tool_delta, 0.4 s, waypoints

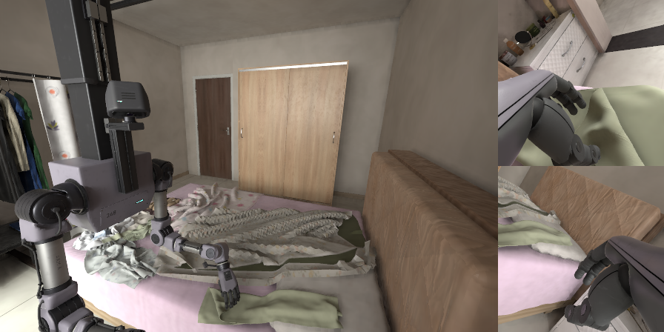R -133 753 437, 44 88 18, 81 -48 33, 39, tips 15 20 124, 23 74 125, 5 74 125, -13 74 122, -34 75 109. L -103 859 787, 0 100 -1, -45 1 89, 56, tips 15 -11 124, 24 -83 125, 5 -82 125, -14 -82 122, -35 -82 110. Base. Camera 1380, 0 25 97, 100 -1 0

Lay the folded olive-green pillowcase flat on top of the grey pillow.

R500500500500500500501t500500500i500500500m500500500r500500500l500500500 L480487456533501510501t500500500i500500500m500499500r500500501l500500500 B500500500
